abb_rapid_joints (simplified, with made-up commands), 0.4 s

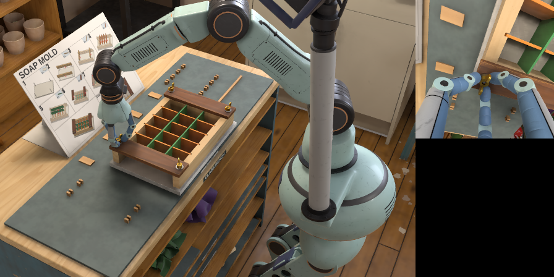R joints -26 36 81 -5 57 -141, 510 247 106, 0 -1 -100, -98 19 0, 15, tips 0 -16 146, 13 8 146, -14 9 147. Torso joints 280. Base. Camera -287 1176 1168, 35 -66 -66, -88 -48 1
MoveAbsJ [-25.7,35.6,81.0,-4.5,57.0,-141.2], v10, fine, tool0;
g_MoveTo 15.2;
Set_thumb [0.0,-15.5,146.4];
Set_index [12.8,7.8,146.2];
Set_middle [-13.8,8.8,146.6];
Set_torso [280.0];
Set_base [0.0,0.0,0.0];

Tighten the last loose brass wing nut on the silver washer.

MoveAbsJ [-25.7,35.6,81.0,-4.4,57.1,-130.8], v10, fine, tool0;
g_MoveTo 9.1;
Set_thumb [0.0,7.1,131.7];
Set_index [-14.0,-7.6,124.6];
Set_middle [13.7,-7.7,125.1];
